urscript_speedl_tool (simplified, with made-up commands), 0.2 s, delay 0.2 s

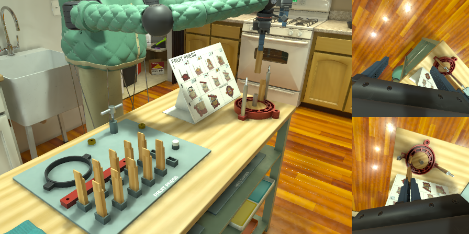R 386 325 1347, 0 100 0, -17 0 -99, 5. L 554 253 1600, 0 100 0, -16 0 -99, 110. Base. Camera 615, 0 45 89, 100 0 0

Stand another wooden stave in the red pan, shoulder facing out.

right: speedl(in_tool([0.004, -0.006, 0.220, 0.00, 0.00, 0.00]), a=5)
right: rq_move(255)
left: speedl(in_tool([0.001, -0.005, 0.001, 0.00, 0.00, 0.00]), a=5)
left: rq_move(0)
set_base([0.000, 0.000, 0.00])
